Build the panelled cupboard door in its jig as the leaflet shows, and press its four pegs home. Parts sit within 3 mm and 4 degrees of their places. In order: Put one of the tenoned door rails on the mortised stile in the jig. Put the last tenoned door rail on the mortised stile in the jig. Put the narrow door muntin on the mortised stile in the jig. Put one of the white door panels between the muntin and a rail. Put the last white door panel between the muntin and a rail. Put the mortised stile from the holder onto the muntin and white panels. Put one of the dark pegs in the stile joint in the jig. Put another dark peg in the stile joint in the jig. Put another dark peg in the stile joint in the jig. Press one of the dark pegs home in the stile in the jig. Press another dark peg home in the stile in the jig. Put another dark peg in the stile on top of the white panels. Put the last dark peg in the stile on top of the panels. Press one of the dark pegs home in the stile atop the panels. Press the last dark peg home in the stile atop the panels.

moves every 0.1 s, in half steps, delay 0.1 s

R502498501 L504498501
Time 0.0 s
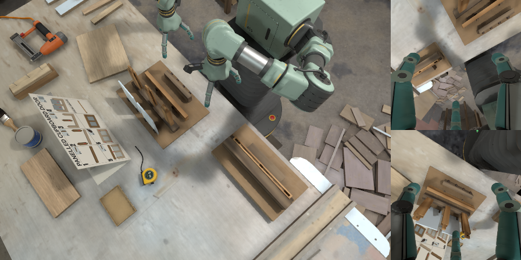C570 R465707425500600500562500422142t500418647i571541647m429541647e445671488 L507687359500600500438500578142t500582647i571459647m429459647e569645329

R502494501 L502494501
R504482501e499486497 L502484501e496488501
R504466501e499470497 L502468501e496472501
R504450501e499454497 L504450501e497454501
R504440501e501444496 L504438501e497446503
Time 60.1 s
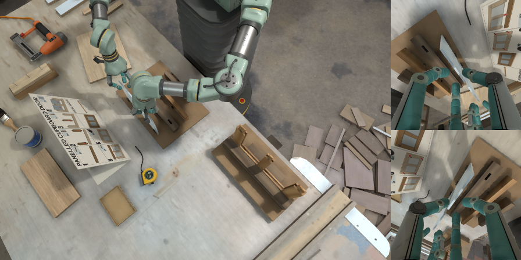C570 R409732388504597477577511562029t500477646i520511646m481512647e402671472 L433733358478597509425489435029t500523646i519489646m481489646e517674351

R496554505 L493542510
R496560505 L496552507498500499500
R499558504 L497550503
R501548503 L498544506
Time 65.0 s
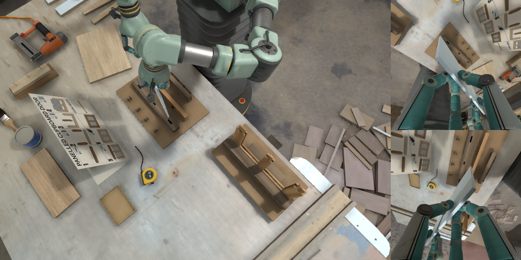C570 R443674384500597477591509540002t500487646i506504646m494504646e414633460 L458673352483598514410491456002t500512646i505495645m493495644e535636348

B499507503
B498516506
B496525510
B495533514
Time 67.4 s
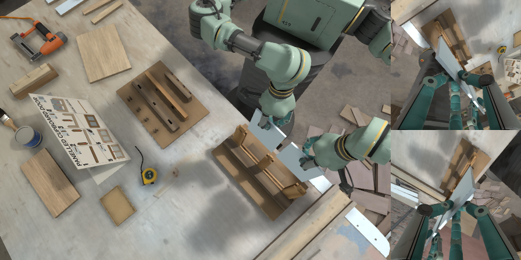C570 R547674316506597478577510563002t500487646i506504646m494504646e498633382 L570673289480597510425491434002t500512646i505495645m493495644e644636305

hold
hold
hold
hold
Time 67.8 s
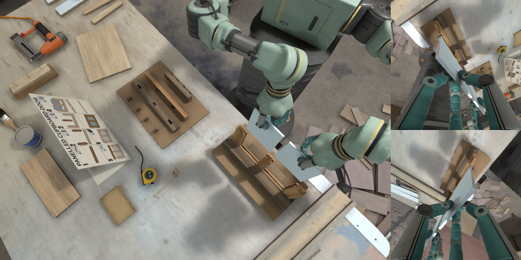C570 R547674316506597478577509563002t500487646i506504646m494504646e499633381 L569673289480598510425491435002t500512646i505495645m493495644e645636306

hold
hold
R497506503502500501500 L497506503
R498516499504498501500 L500516500
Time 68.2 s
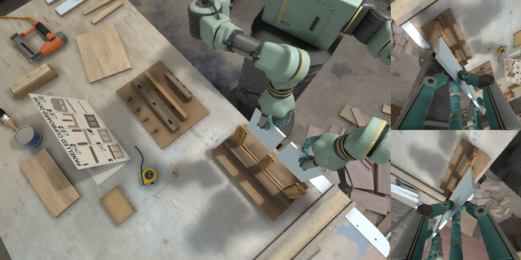C570 R547674316506597478577509563002t500487646i506504646m494504646e499633382 L569673289480598510425491435002t500512646i505495645m493495644e645636305

R501522498 L503524497500502500500
R501522498504498499500 L502522494
L501514498
hold
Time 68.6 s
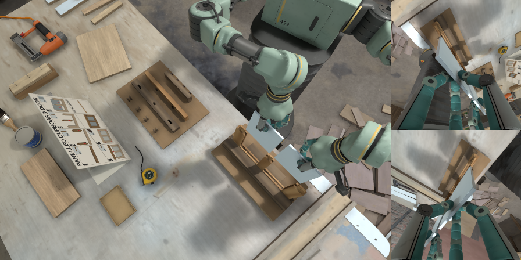C570 R547678315506598480577508564002t500487646i506504646m494504646e500635380 L569677288480598510424491435002t500512646i505495645m493495644e645638305

hold
hold
hold
R501510503 L499510504
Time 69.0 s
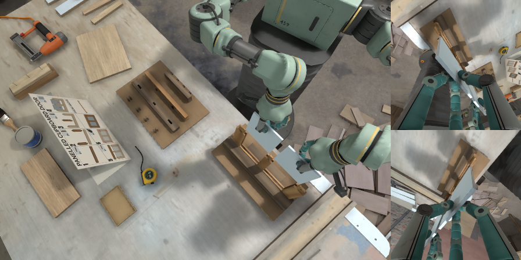C570 R547678315506598481576507564002t500487646i506504646m494504646e500635380 L569678288480598510424491435002t500512646i505495645m493495644e645639305

R504522501 L499524502
R501536503 L499536502500502500500
R499538502 L499536502
R499528504 L501524504
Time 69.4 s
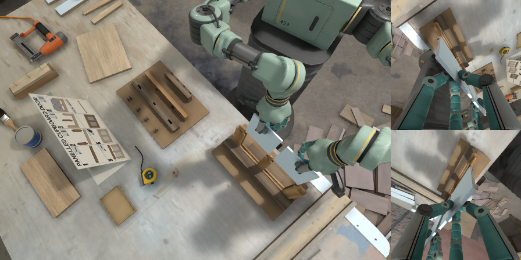C570 R547682315506598481577507564002t500487646i506504646m494504646e499638380 L569681288480598510424491435002t500512646i505495645m493495644e646641304

hold
hold
hold
hold
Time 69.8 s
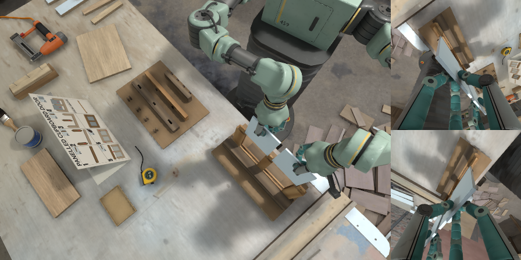C570 R547686315506598481577507564002t500487646i506504646m494504646e499640380 L569685288480598510424491436002t500512646i505495645m493495644e646643304

R499496504 L499500504498498499500
L499502502
hold
L501498504
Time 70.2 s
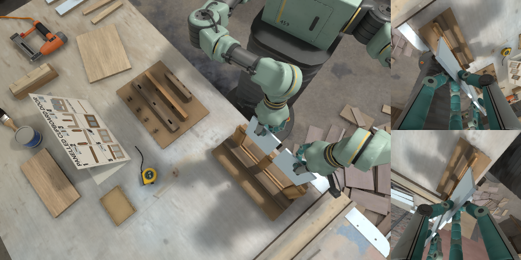C570 R547686315506598481577507564002t500487646i506504646m494504646e499640380 L569685288480598509424491435002t500512646i505495645m493495644e646643304

hold
hold
hold
L499496504500502500500
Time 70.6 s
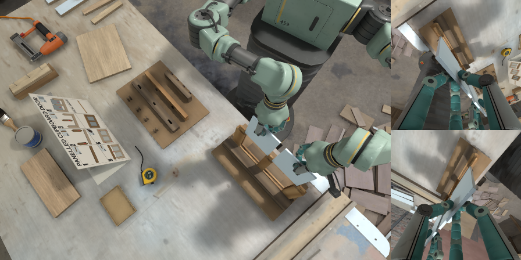C570 R547686315506598481577507564002t500487646i506504646m494504646e499640380 L569686288480598509424491435002t500512646i505495645m493495644e646643304

hold
hold
L501496504
hold
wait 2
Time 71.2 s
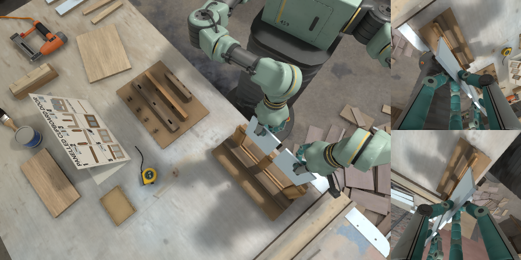C570 R547686315506598481577507564002t500487646i506504646m494504646e499640380 L569686288480598509424491436002t500512646i505495645m493495644e646643304

hold
R499502504 L499500504
R497506503 L498504506
R499510504 L498508506
R499510504 L499508504
R501510504 L501510504
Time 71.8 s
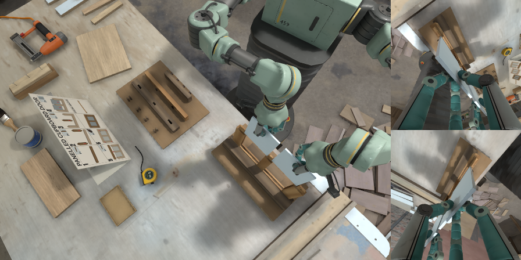C570 R547687315506598481577507564002t500487646i506504646m494504646e498641380 L569687288480598509424491436002t500512646i505495645m493495644e646644304

R499508504 L501510504t500489494i489507493
R499496504 L499496504
Li489508492
L496494505
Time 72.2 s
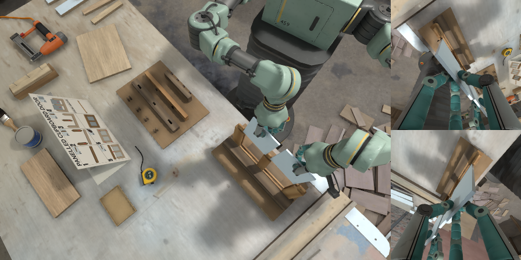C570 R547688315506598481576508564002t500487646i506504646m494504646e498642379 L570688288480598509424491436002t500512646i504495646m493495644e647645304

hold
hold
R503498505
hold
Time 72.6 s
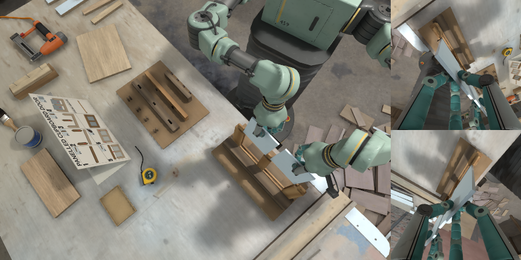C570 R546688315506598481577507564002t500487646i506504646m494504646e498642380 L569687288480598509424491436002t500512646i504495645m493495644e646644304

R503492505 L500490506
R501484504 L498484506
R501484504500500500500 L498482506
hold
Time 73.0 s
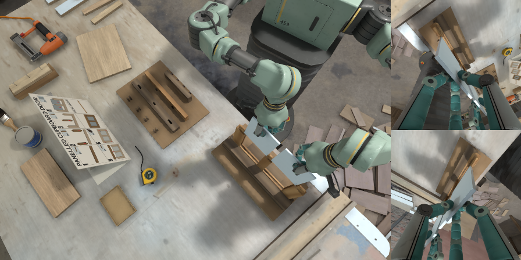C570 R547687315506598481577507564002t500487646i506504646m494504646e498641380 L570686288480598510424491436002t500512646i504495645m493495644e646644304

hold
R499496504
hold
hold
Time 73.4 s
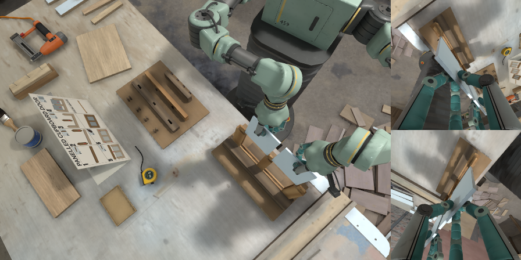C570 R547686315506598481576507564002t500487646i506504646m494504646e499641379 L569685288480598509424491436002t500512646i504495645m493495644e646643304

hold
R496496505499500497500 L499498502499502497500
hold
hold
L499498504
